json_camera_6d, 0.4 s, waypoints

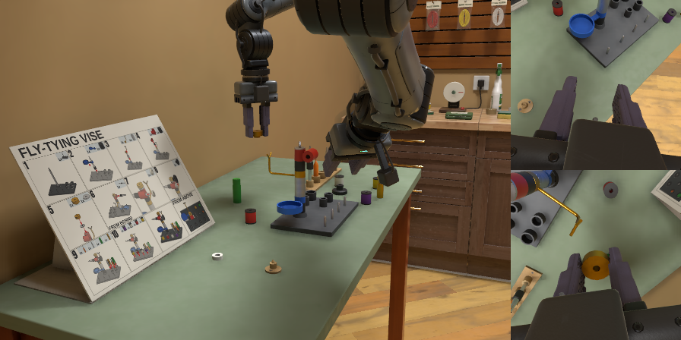R 4 -94 1232, 3 97 25, -93 11 -35, 29. L 161 -6 939, -15 44 88, 98 -7 20, 42. Base. Camera 424, -3 -97 -24
{"right": {"position": [0.004, -0.094, 1.232], "rotation": [0.366, 0.222, -0.904, -0.930, 0.114, -0.349], "gripper": 0.029}, "left": {"position": [0.161, -0.006, 0.939], "rotation": [-0.157, -0.893, 0.422, 0.976, -0.074, 0.205], "gripper": 0.042}, "base": [0.000, 0.000, 0.000]}

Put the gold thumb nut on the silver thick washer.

{"right": {"position": [0.039, -0.104, 1.214], "rotation": [0.750, 0.147, -0.645, -0.661, 0.198, -0.724], "gripper": 0.000}, "left": {"position": [0.161, -0.007, 0.939], "rotation": [-0.157, -0.893, 0.422, 0.976, -0.074, 0.205], "gripper": 0.042}, "base": [0.000, 0.000, 0.000]}
